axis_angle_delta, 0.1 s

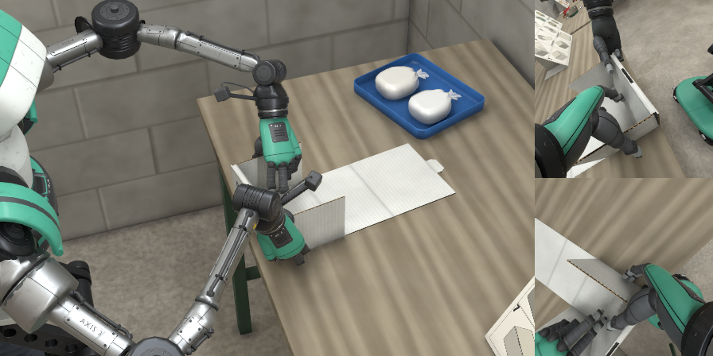R 540 -71 69, 16 84 -52, 30 -55 -78, 89, tips 15 -5 125, 23 99 125, 6 99 126, -10 40 66, -21 39 60. L 535 64 68, -20 8 -98, -7 99 10, 96, tips 15 12 123, 23 -97 127, 6 -105 125, -10 -40 66, -21 -39 59. Base. Camera 239 -1237 1253, 17 73 -66, 96 -27 -5

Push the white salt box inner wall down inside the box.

right position: 0.0 0.1 0.0; rotation: -0.05 0.16 -0.99 0.1; gripper: 9.2; thumb: 0.0 -0.2 0.0; index: 0.0 0.2 0.1; middle: 0.0 0.2 0.0; ring: 0.1 0.0 0.0; little: 0.0 0.0 -0.1
left position: -0.1 -0.1 -0.1; rotation: 0.79 0.16 -0.59 0.2; gripper: 9.4; thumb: 0.0 -0.3 0.1; index: 0.1 0.1 0.0; middle: 0.0 0.0 0.0; ring: 0.0 0.0 0.0; little: 0.0 0.0 0.0
base: 0.0 0.0 0.0
